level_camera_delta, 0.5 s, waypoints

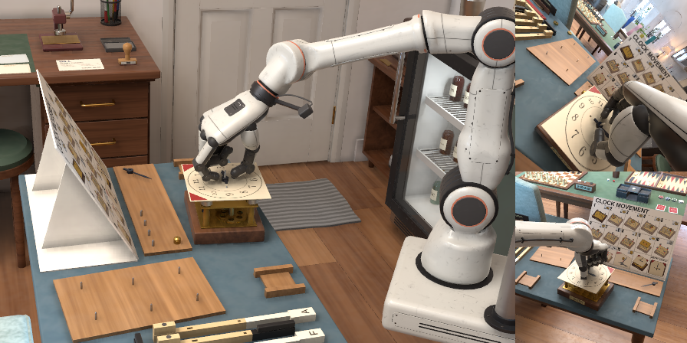R -19 807 1565, -5 99 10, -90 0 -43, 11, tips 24 43 155, 25 90 156, 9 61 104, -14 59 91, -30 56 84. Base. Camera 913, 3 45 89, 100 -7 0

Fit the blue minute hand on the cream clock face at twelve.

R500491501500500500501t500500500i500501500m500500501r500499502l500500500 B500500500
